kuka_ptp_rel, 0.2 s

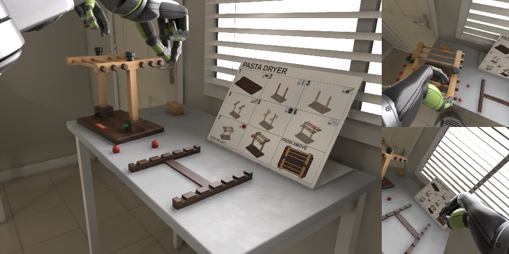R joints 110 71 -91 123 66 -52 45, 503 -219 332, 39 14 -91, 86 31 42, 0, tips 15 46 123, 23 51 126, 5 49 124, -10 43 56, -22 42 51. L joints 108 52 -78 86 90 -91 88, 551 255 371, 2 -57 -82, -71 -59 39, 38, tips 15 -20 124, 24 -73 125, 7 -73 125, -10 -40 66, -21 -39 59. Torso joints 464. Base. Camera 177 -745 401, 55 77 -33, 81 -59 0

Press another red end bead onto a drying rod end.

R: PTP_REL {A1 0.08, A2 0.06, A3 0.05, A4 0.09, A5 0.07, A6 -0.08, A7 -0.01}
L: PTP_REL {A1 -0.31, A2 -5.10, A3 -4.12, A4 1.25, A5 -3.59, A6 2.17, A7 2.23}
L: GRIP(37.8)
